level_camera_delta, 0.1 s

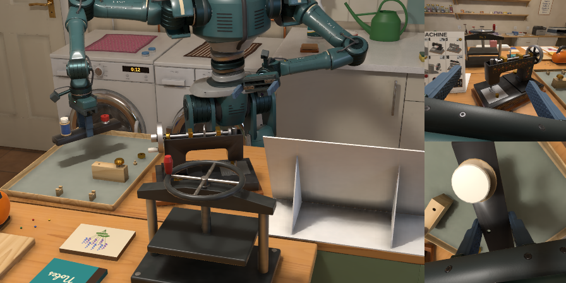R -432 774 1798, 0 100 0, -61 0 80, 44. L 109 659 1799, -37 6 -93, -90 21 38, 110. Base. Camera 888, -1 42 91, 100 3 0

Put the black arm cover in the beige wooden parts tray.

R475519508500497500490 L500500500500500500500 B500500500
